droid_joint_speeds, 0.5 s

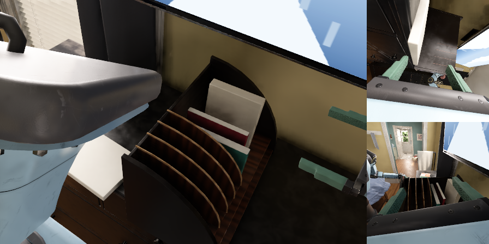R joints 50 40 -3 91 -59 89 -56, 461 -241 1405, 9 99 -12, 96 -5 27, 110. L joints -36 30 24 105 -46 63 -11, 294 332 1048, 64 -77 0, 0 0 100, 90. Torso joints 460. Camera -2 -213 1812, 62 32 -71, 53 -84 8

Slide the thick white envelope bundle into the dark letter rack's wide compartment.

[0.00, 0.00, 0.00, 0.00, 0.00, 0.00, 0.00, 0.00, 0.18, -0.07, -0.20, -0.15, -0.10, -0.06, -0.10, 0.60, 0.000]
